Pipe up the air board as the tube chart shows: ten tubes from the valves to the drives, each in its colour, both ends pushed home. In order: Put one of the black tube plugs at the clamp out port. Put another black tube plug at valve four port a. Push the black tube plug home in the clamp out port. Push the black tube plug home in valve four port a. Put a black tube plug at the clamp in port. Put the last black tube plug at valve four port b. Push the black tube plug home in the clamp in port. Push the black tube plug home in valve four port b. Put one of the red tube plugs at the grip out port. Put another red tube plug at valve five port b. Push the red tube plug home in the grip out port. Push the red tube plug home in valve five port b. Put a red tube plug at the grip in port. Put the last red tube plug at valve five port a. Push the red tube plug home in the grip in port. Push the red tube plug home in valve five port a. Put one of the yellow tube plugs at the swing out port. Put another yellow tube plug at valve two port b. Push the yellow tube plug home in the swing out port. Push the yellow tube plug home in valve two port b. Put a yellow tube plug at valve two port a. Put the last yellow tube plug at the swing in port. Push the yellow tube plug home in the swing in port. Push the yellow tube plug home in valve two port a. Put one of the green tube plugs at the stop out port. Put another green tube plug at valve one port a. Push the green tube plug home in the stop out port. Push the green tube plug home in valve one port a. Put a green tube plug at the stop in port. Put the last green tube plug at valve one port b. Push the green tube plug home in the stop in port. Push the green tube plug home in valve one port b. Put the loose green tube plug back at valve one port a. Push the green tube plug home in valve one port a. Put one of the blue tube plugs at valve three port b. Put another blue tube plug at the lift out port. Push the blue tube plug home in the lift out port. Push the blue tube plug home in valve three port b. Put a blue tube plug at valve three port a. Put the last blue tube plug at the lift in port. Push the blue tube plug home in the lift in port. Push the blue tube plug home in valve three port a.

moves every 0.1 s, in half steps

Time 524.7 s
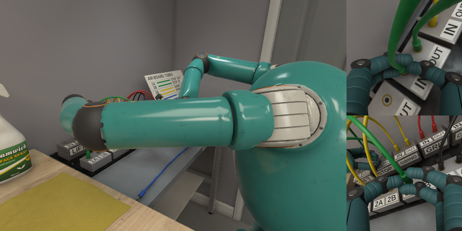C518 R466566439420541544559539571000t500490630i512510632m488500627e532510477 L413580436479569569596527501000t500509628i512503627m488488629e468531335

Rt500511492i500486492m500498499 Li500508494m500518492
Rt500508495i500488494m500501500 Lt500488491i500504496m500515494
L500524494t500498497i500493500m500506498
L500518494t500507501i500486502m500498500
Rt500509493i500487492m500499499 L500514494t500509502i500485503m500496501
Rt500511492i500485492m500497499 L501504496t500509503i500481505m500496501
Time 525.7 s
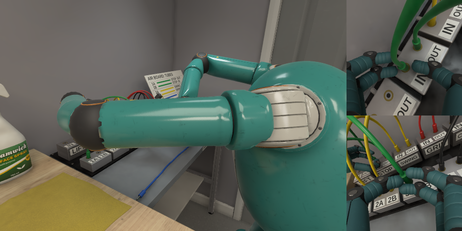C518 R465566439420541544559539571000t500490630i512510632m488500627e532510477 L413578434480570568596526501021t500520630i512479631m488483631e467529334

L506472479t500498500m500501500
R497502497t500509494i500487493m500499500 L509460468
R496502493t500511492i500485492m500497499 L513450459i500502500
R488502481500498500500t500512491i500485491m500497498 L514436450i500502500
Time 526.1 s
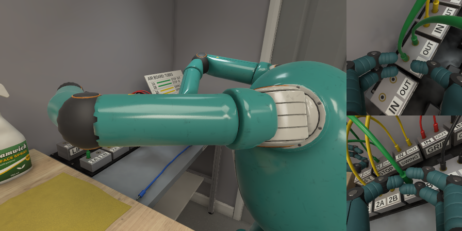C518 R465566438420541544559539571000t500490630i512510632m488499627e531510476 L415569427480570568596527501017t500518630i512483631m488484631e468524326

R476504468501496502500m500497498 L515428444i500501500
R462508449501496502500t500509493i500487492m500499499e478508452 L513418440
R451510433501494502500t500508495i500488494m500501500 L511410438
R446508422501494502500t500508494i500487493m500499500 L510408428
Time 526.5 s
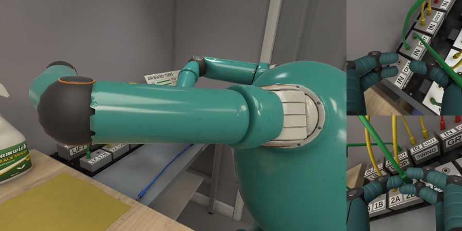C518 R455568427418540541556539573000t500490630i512510632m488500627e527512467 L417554414479570568596527501014t500515629i512484631m488484631e471516313

R445508420501494502500 L513404417t500501500e527454436
R447504420499492502500t500510493i500486492m500498499 L516406407t500504500e531454436
R450510425499492502500t500512491i500485491m500497498e485504423 L516438406
R447520447501494502500t500514490i500483491m500495497e490502430 L503478439t500501500
